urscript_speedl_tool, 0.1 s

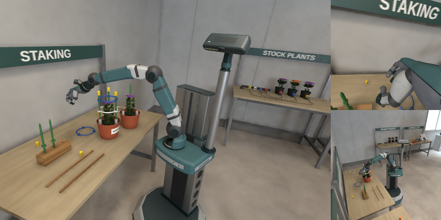R -558 428 1035, -39 84 -37, -70 -1 72, 17, tips 17 24 107, 17 70 108, 6 43 74. Base. Camera 1461, 3 38 93, 100 -9 0

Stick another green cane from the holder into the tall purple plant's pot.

speedl(in_tool([0.097, -0.075, 0.190, 0.13, 0.03, -0.23]), a=5)
rq_move(210)
set_thumb([0.000, 0.000, 0.000])
set_index([0.000, 0.000, 0.000])
set_middle([0.000, 0.000, 0.000])
set_base([0.000, 0.000, 0.00])
